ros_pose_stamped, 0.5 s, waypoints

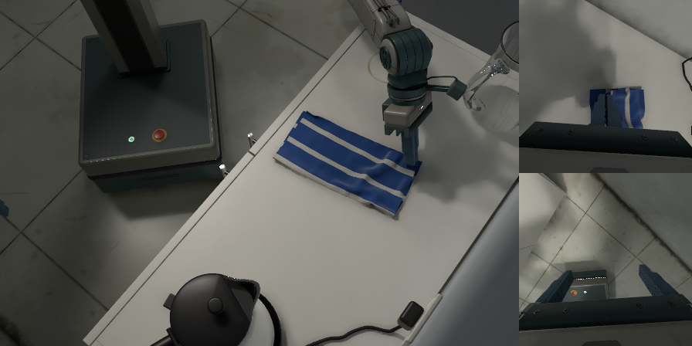R 600 -239 749, 0 0 -100, 0 -100 0, 110. L 641 659 833, 57 4 -82, 67 -60 43, 2. Camera 1101 413 1839, -42 -4 -91, 10 99 -9
right_pose: {position: {x: 0.5995, y: -0.2392, z: 0.7491}, orientation: {x: 1.000, y: 0.000, z: -0.001, w: 0.001}}
right_gripper: {position: 0.1100}
left_pose: {position: {x: 0.6406, y: 0.6586, z: 0.8334}, orientation: {x: 0.851, y: 0.432, z: 0.275, w: 0.114}}
left_gripper: {position: 0.0016}

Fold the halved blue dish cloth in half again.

right_pose: {position: {x: 0.5997, y: -0.2394, z: 0.7489}, orientation: {x: 1.000, y: 0.000, z: -0.001, w: 0.001}}
left_pose: {position: {x: 0.6578, y: 0.6279, z: 0.8963}, orientation: {x: 0.871, y: 0.413, z: 0.244, w: 0.108}}
left_gripper: {position: 0.0000}
